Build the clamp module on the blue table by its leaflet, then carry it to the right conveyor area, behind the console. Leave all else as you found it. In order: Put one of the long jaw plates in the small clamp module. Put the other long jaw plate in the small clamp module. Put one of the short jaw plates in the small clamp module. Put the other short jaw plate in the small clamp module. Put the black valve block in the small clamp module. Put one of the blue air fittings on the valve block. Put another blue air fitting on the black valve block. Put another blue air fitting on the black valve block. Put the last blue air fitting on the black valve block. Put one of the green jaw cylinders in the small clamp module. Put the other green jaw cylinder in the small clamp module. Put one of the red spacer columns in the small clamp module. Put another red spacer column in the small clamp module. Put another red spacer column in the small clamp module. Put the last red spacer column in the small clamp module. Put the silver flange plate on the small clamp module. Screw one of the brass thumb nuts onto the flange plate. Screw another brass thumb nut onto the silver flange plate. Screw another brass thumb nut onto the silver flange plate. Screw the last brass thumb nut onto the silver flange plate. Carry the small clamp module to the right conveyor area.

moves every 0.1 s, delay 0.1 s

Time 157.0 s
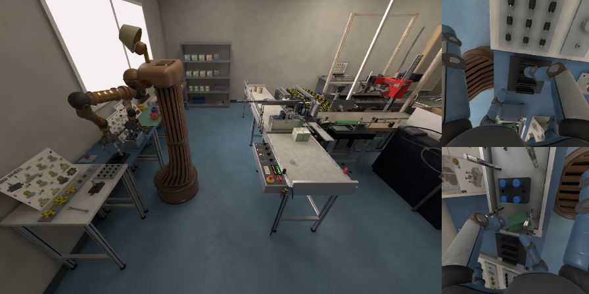C536 R246741644463593503567529432040t500470678i645500658m500529678r355500658e222661732 L244734567500600500439500421059t500540679i640500663m500461679r355500659e279591501

R502506501
hold
R501500502
hold
hold
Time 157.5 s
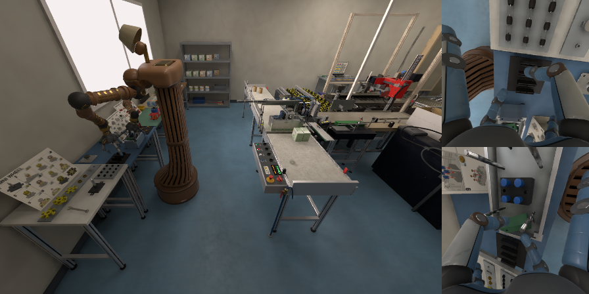C536 R247743644459591504567533434043t500469679i646500657m500531679r354500657e222661729 L244734567500600500439500421059t500540679i640500663m500461679r355500659e279591501

hold
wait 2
R501501501
R501503501500500501500
R501504501
R502504501e499499499
